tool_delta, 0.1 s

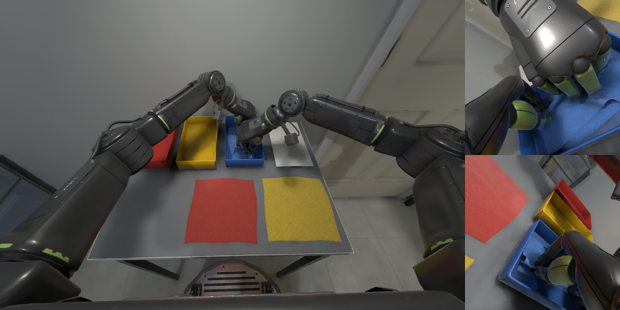R 53 460 398, -1 99 11, -100 -1 -3, 0, tips 14 39 126, 21 52 126, 4 50 125, -13 47 122, -27 49 109. L 44 458 503, 0 99 16, -100 0 -3, 0, tips 16 -39 126, 22 -52 126, 4 -48 126, -12 -47 122, -28 -49 109. Base. Camera 489, 0 77 63, 100 0 0

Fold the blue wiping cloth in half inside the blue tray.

R500500500t502508496i500498498m500504499r500507500l499505500 L500500500t500492496i499501498m500496498r499492501l499493501 B500500500
